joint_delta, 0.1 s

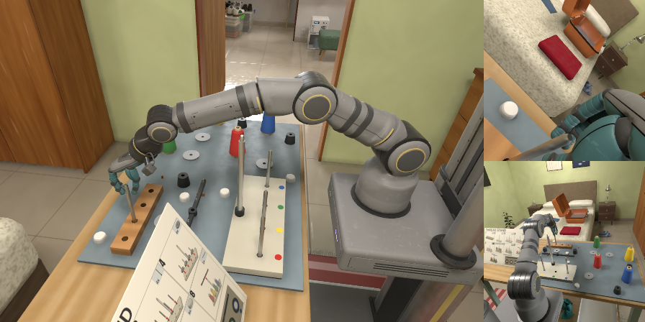R joints -12 54 -1 53 -11 37 18, 693 115 139, 0 -1 -100, 100 -1 0, 15, tips 12 26 105, 18 53 106, 3 54 106. Torso joints 529. Base. Camera 357 664 662, 9 -80 -59, -99 -13 3

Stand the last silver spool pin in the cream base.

R494507497502498492508490t500506499i500493499m500494499 B500500500
